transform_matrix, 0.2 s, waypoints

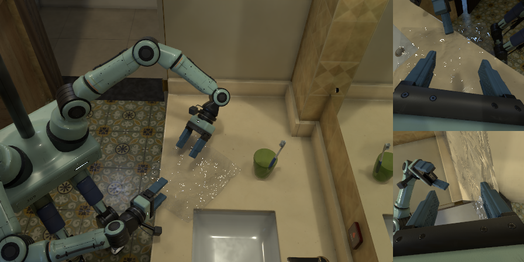R 350 228 833, -20 97 -17, 3 -16 -99, 74. L 305 386 878, 10 -82 -57, -94 11 -32, 76. Camera 918 -158 1961, -46 45 -77, 69 73 1
right matrix: 0.979 0.034 -0.201 0.350 0.204 -0.164 0.965 0.228 0.000 -0.986 -0.168 0.833; gripper: 0.074
left matrix: -0.326 -0.940 0.100 0.305 -0.568 0.110 -0.816 0.386 0.756 -0.322 -0.569 0.878; gripper: 0.076

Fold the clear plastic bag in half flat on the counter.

right matrix: 0.979 0.035 -0.201 0.350 0.204 -0.168 0.965 0.228 0.000 -0.985 -0.172 0.832; gripper: 0.075
left matrix: -0.580 -0.800 0.155 0.293 -0.542 0.237 -0.806 0.421 0.608 -0.552 -0.571 0.898; gripper: 0.056
